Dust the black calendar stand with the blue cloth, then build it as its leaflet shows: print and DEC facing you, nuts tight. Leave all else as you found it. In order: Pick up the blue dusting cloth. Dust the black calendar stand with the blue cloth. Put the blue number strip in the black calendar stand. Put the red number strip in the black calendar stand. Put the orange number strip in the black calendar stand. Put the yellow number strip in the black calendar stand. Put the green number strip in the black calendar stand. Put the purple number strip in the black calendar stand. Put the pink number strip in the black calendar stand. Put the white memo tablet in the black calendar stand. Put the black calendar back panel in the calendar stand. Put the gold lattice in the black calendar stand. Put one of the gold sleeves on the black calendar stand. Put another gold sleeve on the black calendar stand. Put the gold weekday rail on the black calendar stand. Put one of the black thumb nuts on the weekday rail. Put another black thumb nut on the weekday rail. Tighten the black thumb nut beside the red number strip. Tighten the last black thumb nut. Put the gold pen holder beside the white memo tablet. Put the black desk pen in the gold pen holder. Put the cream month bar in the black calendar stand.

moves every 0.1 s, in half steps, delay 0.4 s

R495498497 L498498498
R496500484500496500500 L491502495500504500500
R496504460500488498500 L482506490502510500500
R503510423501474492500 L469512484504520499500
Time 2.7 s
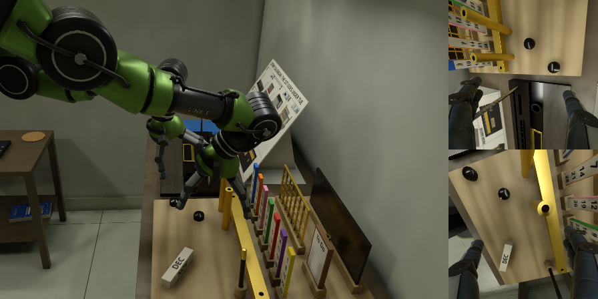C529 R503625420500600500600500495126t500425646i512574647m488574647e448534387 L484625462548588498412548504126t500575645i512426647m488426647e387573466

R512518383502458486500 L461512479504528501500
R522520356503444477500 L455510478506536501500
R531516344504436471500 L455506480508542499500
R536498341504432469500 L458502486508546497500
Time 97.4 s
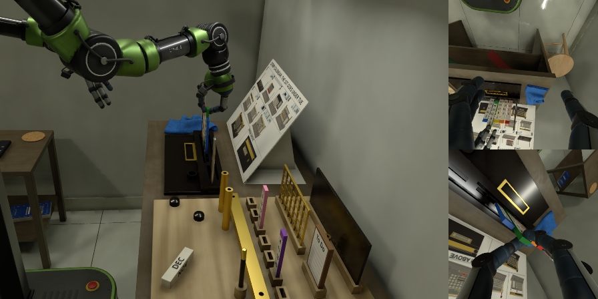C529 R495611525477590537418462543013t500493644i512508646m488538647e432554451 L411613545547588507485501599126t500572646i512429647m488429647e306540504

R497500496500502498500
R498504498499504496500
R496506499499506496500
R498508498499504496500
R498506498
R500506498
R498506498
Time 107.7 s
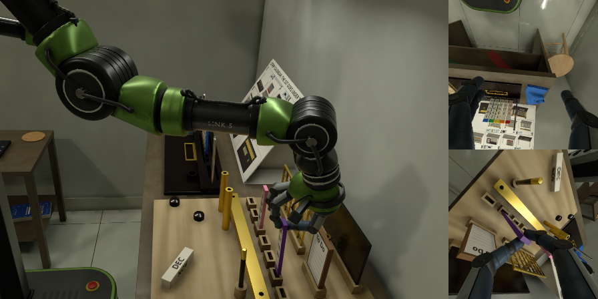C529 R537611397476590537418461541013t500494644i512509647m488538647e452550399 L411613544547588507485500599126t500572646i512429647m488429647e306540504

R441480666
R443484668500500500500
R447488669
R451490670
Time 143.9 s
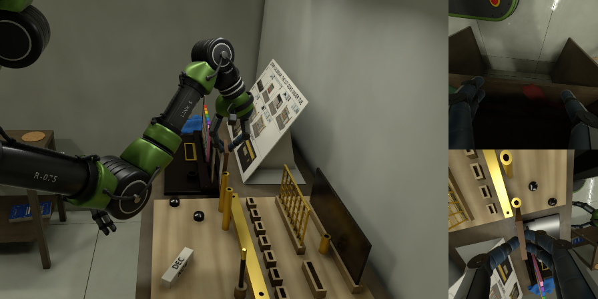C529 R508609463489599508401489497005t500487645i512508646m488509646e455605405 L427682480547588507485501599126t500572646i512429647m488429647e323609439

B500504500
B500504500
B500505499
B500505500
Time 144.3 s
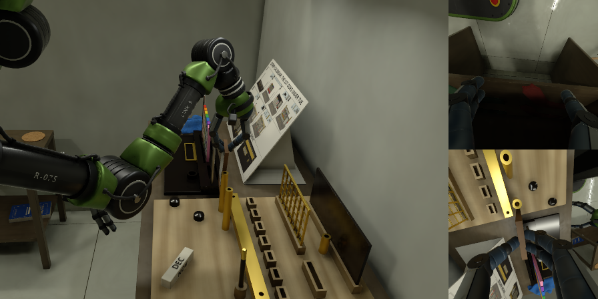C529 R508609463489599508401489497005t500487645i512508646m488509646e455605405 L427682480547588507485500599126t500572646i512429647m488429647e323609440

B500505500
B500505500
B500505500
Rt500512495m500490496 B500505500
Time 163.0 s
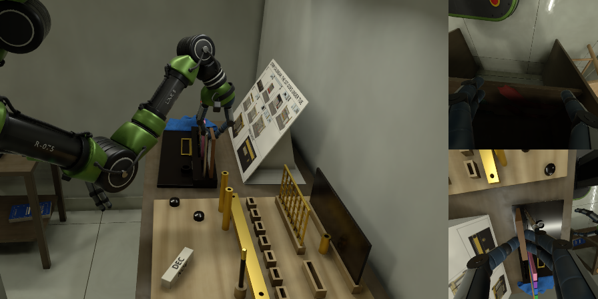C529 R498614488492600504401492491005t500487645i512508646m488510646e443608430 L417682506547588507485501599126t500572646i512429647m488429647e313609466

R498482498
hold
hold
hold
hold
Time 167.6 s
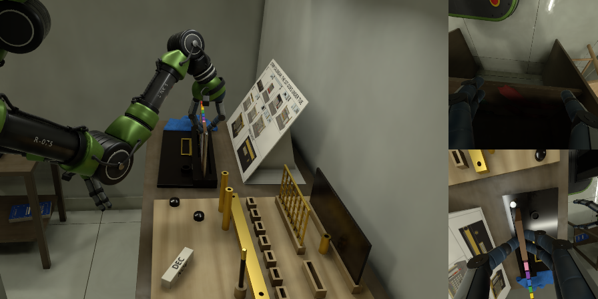C529 R493613495494600505400494496005t500487645i512508646m488509646e439607434 L417682506547588507485501599126t500572646i512429647m488429647e313609466

R497510496
R497510496
R497512496
R498512498
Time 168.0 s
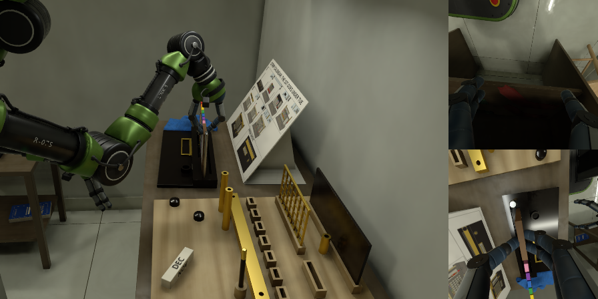C529 R493614495494600505400494496005t500487645i512508646m488509646e439607433 L417682506547588507485501599126t500572646i512429647m488429647e313609466

R498514498
R500512498
R500512498
R500508498
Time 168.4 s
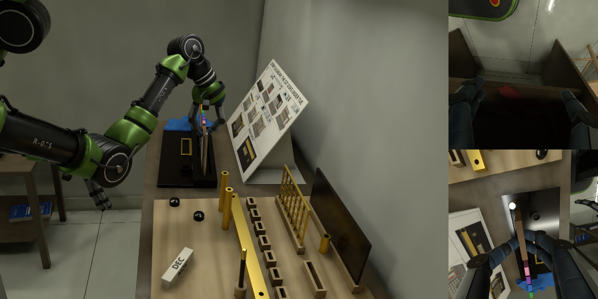C529 R493616495494600505400494496005t500487645i512508646m488509646e439608433 L417682506547588507485501599126t500572646i512429647m488429647e313609466

hold
R498498498
hold
hold
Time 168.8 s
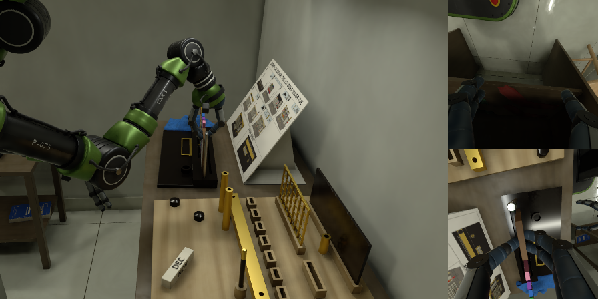C529 R493618495494600505400494496005t500487645i512508646m488509646e438609432 L417682506547588507485501599126t500572646i512429647m488429647e313609466

hold
hold
hold
Rt500507497i500493497m500494498
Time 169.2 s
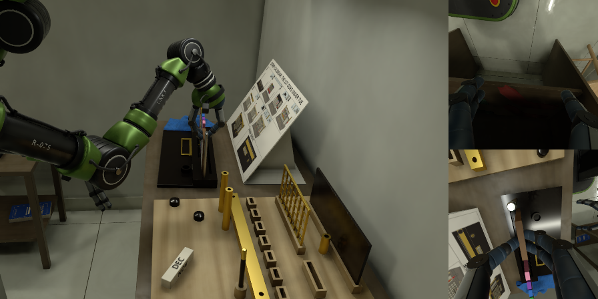C529 R493618495494600505400494496005t500487645i512508646m488509646e438609432 L417682506547588507485501599126t500572646i512429647m488429647e313609466

Rt500501500i500499500m500499500
Rt500499500i500501500m500501500
Rt500498500i500503500m500503500
Rt500497500i500504500m500504500
Rt500494500i500509500m500508500
Rt500492500i500510500m500509500
Rt500495500
Ri500505500
hold
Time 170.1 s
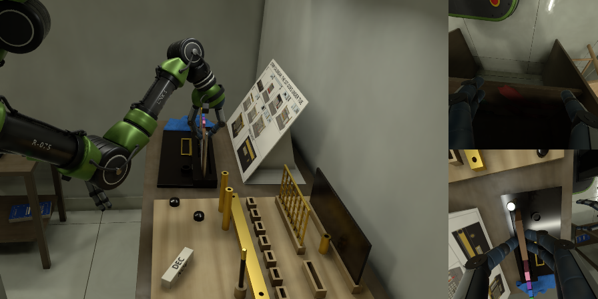C529 R493618496494600505400494496011t500484645i512511647m488513647e438609432 L417682506547588507485501599126t500572646i512429647m488429647e313609466

R499490496
R500466498
R509442493
R536424481498498498500
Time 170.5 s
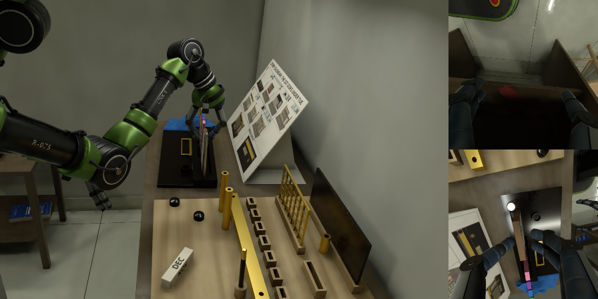C529 R493618495494600505400494496026t500478645i512521647m488521647e438609432 L417682506547588507485501599126t500572646i512429647m488429647e313609466

R565422463496496499500
R595434442494492501500
R608456424494492503500
R613476413494492503500
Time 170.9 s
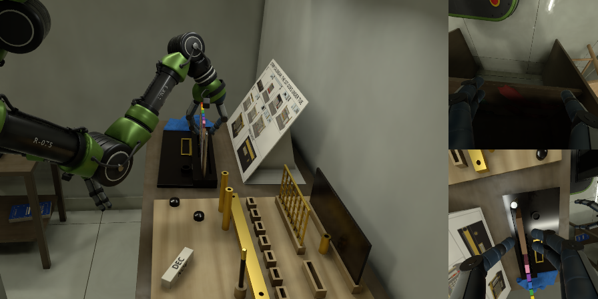C529 R494613495494600505400494496026t500478645i512521647m488521647e439607433 L417682506547588507485501599126t500572646i512429647m488429647e313609466

R605492413496494503500
R584500424496494503500
R561502443
R533502465
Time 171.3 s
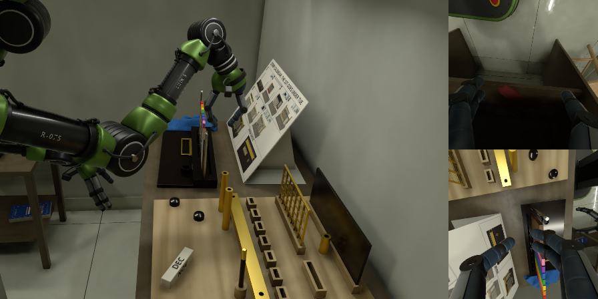C529 R508603487493600502400493493026t500478645i512521647m488521647e448600433 L417682506547588507485501599126t500572646i512429647m488429647e313609466

hold
R503500494500500500500
hold
hold
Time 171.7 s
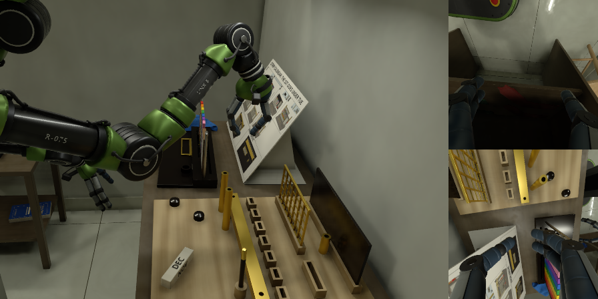C529 R521603475491600500401491490026t500478645i512521647m488521647e457598427 L417682506547588507485501599126t500572646i512429647m488429647e313609466

hold
B500498500
B502488500
B504473500
R501498490 B507458500
B509448499
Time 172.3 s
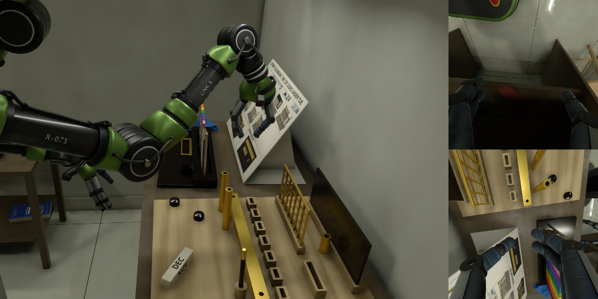C529 R522604474491600500401491490026t500478645i512521647m488521647e458597426 L417682506547588507485501599126t500572646i512429647m488429647e313609466

B510442499
B509442499
B508448500
B507459500
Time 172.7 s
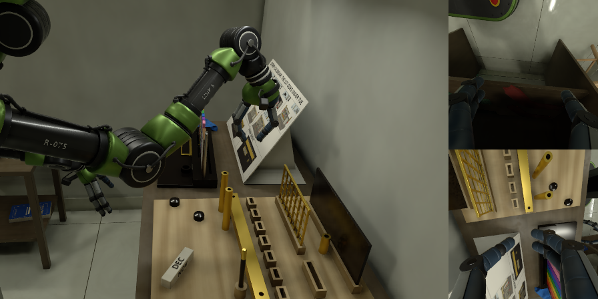C529 R525604466491600499401491490026t500478645i512521647m488521647e461598417 L420683498548588506485501599126t500572646i512429647m488429647e315609457

B505472500
hold
hold
hold
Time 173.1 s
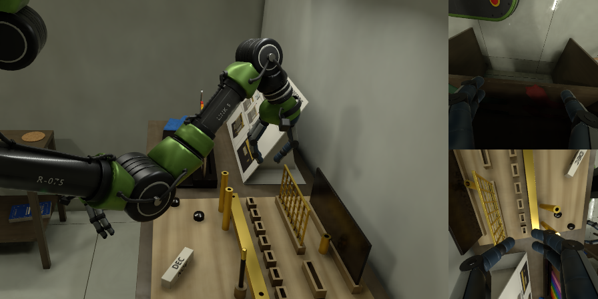C529 R533604441491600500401491490026t500478645i512521647m488521647e468597394 L428682473547588507485500599126t500572646i512429647m488429647e323609434

hold
hold
hold
hold
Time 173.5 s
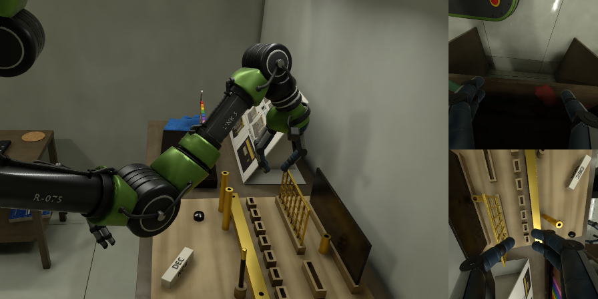C529 R535604434491600500401491490026t500478645i512521647m488521647e470597387 L430682466547588507485500599126t500572646i512429647m488429647e325609427

hold
hold
hold
hold
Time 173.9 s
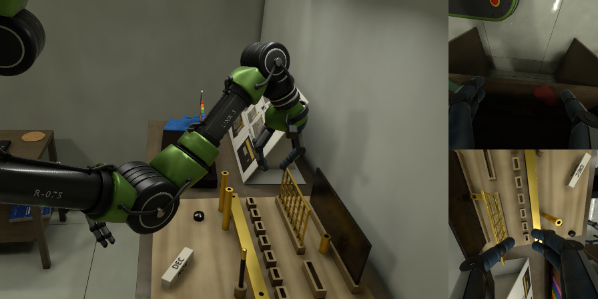C529 R535604435491600500401491490026t500478645i512521647m488521647e470597387 L430682467547588507485501599126t500572646i512429647m488429647e325609427

hold
R520492481
R545486463500498500500
R578478437
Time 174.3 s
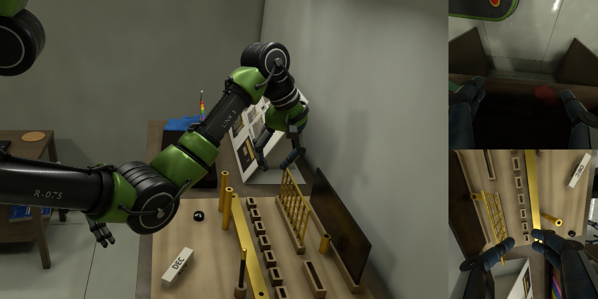C529 R535604435491600500401491490026t500478645i512521647m488521647e470597387 L430682467547588507485501599126t500572646i512429647m488429647e325609427

R604472419500496500500
R620468404500496500500
R625464400500496500500
R625464400500496500500
R622464402500496500500
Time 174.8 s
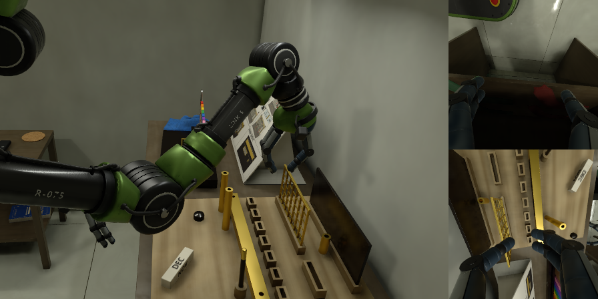C529 R540602431491600499401491489026t500478645i512521647m488521647e474595385 L429682467547588507485501599126t500572646i512429647m488429647e325609427

R603470415500496500500
R581476432
R551484459
R525490478
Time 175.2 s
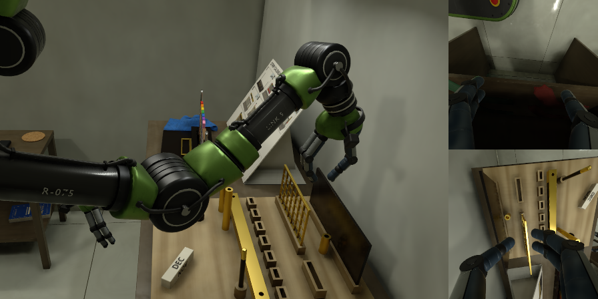C529 R560597417490600499401490487026t500478645i512521647m488521647e485586378 L430682467547588507485501599126t500572646i512429647m488429647e325609427

hold
hold
hold
R495516519
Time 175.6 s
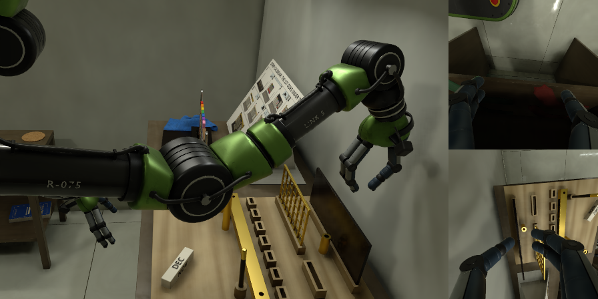C529 R574593405490599498402489486026t500478645i512521647m488521647e493575371 L430682467547588507485500599126t500572646i512429647m488429647e325609427

R491534540
R487556564
R485566579500500500500
R485572583
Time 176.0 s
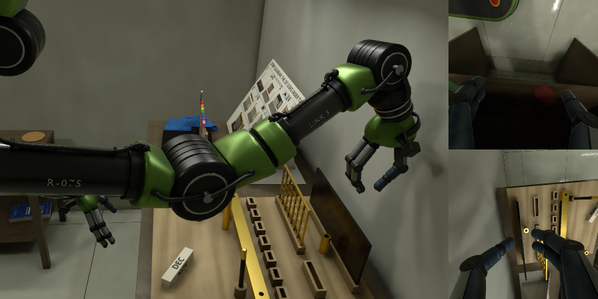C529 R576593405490600499402490486026t500478645i512521647m488521647e493574371 L430682467547588507485501599126t500572646i512429647m488429647e325609427

R485574579
R488570560500500500500
R491564540
R495556519
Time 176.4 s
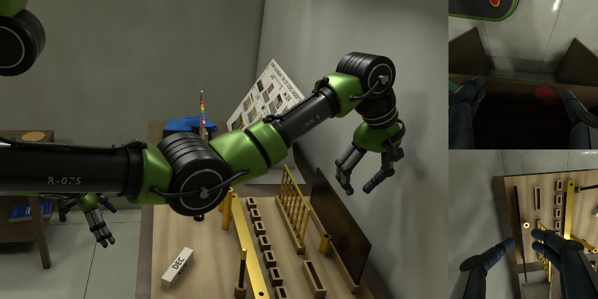C529 R574603416490599498402490486026t500478645i512521647m488521647e490575376 L430682467547588507485501599126t500572646i512429647m488429647e325609427

R495548507
R498532500
R498518498
hold
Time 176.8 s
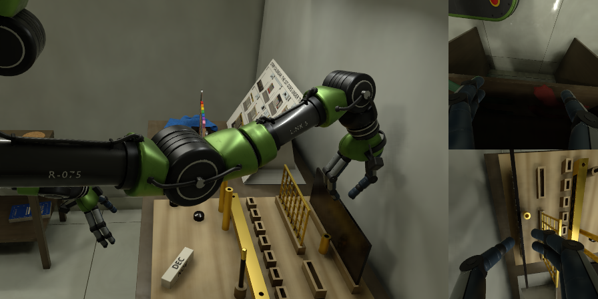C529 R572614424489599498402489486026t500478645i512521647m488521647e488575380 L430682467547588507485501599126t500572646i512429647m488429647e325609427

hold
hold
hold
Rt500505500i500495500m500495500
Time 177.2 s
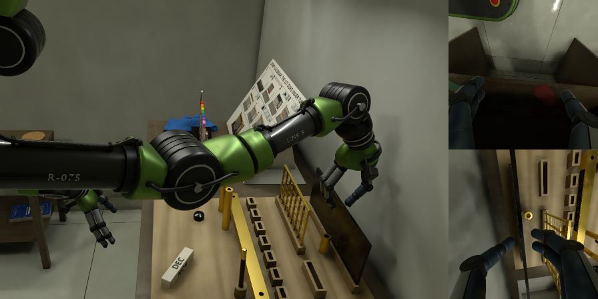C529 R572618424490599498402489486026t500478645i512521647m488521647e488577379 L430682467547588507485501599126t500572646i512429647m488429647e325609427

hold
Ri500495500m500495500
Rt500505500i500495500m500495500
Rt500505500i500495500m500495500
Ri500495500m500495500
Rt500505500i500495500m500495500
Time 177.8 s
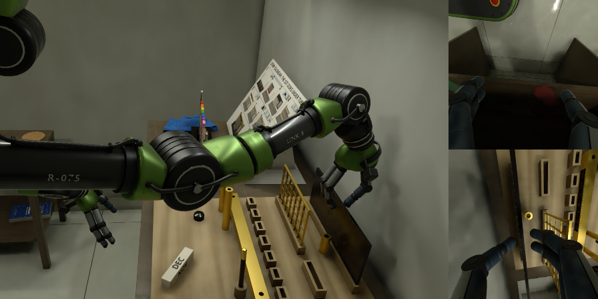C529 R572618424490599498402489486020t500481645i512518647m488518647e488577379 L430682467547588507485501599126t500572646i512429647m488429647e325609427

Rt500505500i500495500m500495500
Rt500505500i500495500m500495500
Rt500499500i500494500m500494500
R498498498t500504498i500496498m500497498
